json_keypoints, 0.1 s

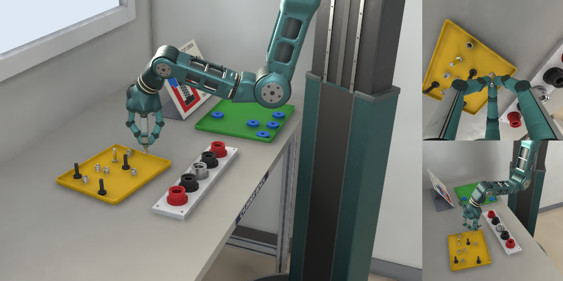R 352 -283 902, 0 0 -100, -44 90 -1, 5, tips 0 -12 152, 9 5 152, -9 5 152. Base. Camera 1043 892 1576, -55 -71 -45, -79 61 1
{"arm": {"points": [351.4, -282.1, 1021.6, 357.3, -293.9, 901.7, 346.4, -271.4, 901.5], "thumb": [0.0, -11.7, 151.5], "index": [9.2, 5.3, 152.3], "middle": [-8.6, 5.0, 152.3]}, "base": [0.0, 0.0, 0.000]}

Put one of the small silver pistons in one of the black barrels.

{"arm": {"points": [346.8, -234.2, 1036.0, 351.4, -243.4, 916.0, 342.6, -225.4, 916.0], "thumb": [0.0, -4.3, 148.1], "index": [-1.1, -1.3, 145.9], "middle": [1.4, -1.4, 146.0]}, "base": [0.1, 0.0, 0.000]}
